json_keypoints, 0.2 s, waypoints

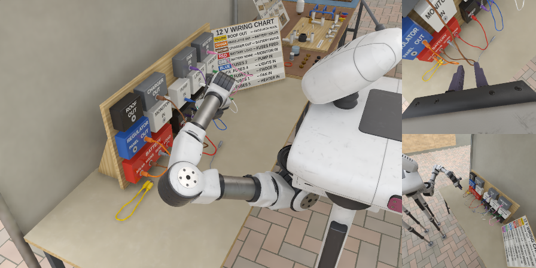R 618 -172 313, 43 -29 -85, -55 -83 0, 24. Base. Camera 116 751 1051, 39 -69 -61, -88 -46 -4
{"arm": {"points": [566.0, -136.8, 415.7, 630.0, -153.5, 313.2, 605.8, -189.8, 313.2]}, "base": [0.0, 0.0, 0.000]}

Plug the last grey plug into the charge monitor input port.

{"arm": {"points": [570.5, -171.8, 403.1, 630.8, -197.0, 300.1, 601.7, -229.7, 300.4]}}
